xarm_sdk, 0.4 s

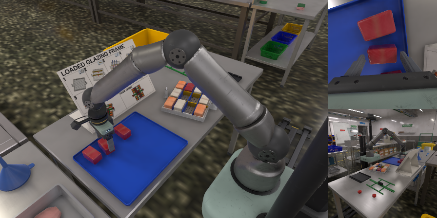R 572 222 48, 0 0 -100, 99 -17 0, 83. Base. Camera -8 547 749, 48 -58 -65, -78 -63 -1
arm.set_servo_cartesian([571.6, 222.3, 48.0, 179.9, 0.0, 80.4])
arm.set_gripper_position(644)
base.move(0.0, 0.0, 0.0)

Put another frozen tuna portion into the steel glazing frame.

arm.set_servo_cartesian([572.2, 221.5, 44.0, 179.9, 0.0, 80.4])
